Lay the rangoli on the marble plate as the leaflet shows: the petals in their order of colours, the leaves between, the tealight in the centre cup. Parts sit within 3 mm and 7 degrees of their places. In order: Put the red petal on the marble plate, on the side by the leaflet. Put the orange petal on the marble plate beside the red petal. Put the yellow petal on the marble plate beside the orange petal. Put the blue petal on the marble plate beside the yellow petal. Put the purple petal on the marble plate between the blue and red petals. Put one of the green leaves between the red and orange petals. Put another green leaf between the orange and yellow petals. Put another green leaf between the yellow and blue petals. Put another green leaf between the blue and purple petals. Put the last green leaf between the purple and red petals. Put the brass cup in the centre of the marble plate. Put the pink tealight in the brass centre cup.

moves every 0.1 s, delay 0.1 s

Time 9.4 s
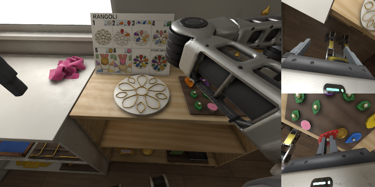C546 R595571321500600500575500567012e524523308 L435533278500600500598500518110e378504242 E490546

R500479499
R500490501
R500496501
R500499500
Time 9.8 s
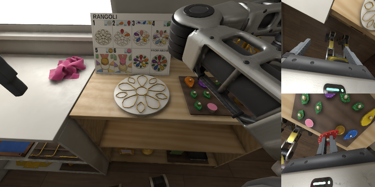C546 R595565320500600500575500567012e525520308 L435533278500600500598500518110e378504242 E490546

hold
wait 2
R500500499
R502498495499502498500
R505494487498504495500e494497497
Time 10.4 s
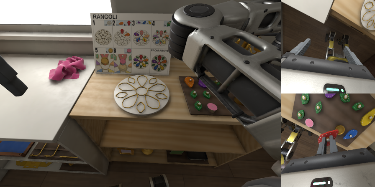C546 R596564319501600500575499566012e525520307 L435533278500600500598500518110e378504242 E490546

R507490477496507492500e492498496
R510484467493512489500e489499495
R510479460490516486500e490502495
R509473457488519485500e490505496
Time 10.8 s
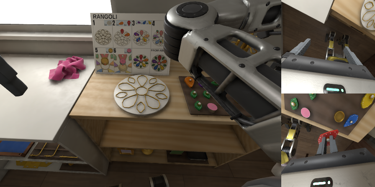C546 R599559308514599491583493555012e522519306 L435533278500600500598500518110e378504242 E490546

R507469457485521484500e491508497
R504466457482523484500e496509499
R500462458480525485500e500512502
R496458460477527486500e509513506
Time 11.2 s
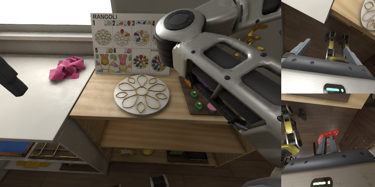C546 R601545289529588462594482528012e518521305 L435533278500600500598500518110e378505242 E490546

R492456462475529488500e514509508
R488454466475529491500e520507510
R484452471475528493500e522504510
R481452476475527496500e523499509
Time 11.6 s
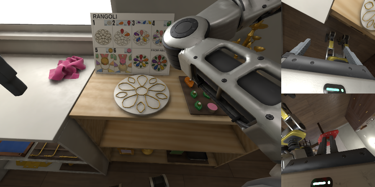C546 R596522272513559420595469493012e526525309 L435533278500600500598500518110e378504242 E490546

R478454481477525499500e520496507 L500500500
R477456486479523501500e517493505
R477459491482521502500e516492504
R479463495485518503500e514492503
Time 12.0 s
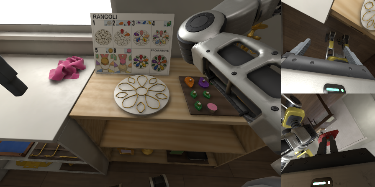C546 R586503265483532407588463471012e534522311 L435533278500600500598500518110e378504242 E490546

R480468498487515504500e509491501
R482474500490513503500e505491500
R486479501492510503500e504493500
R490485501495507502500e502496500
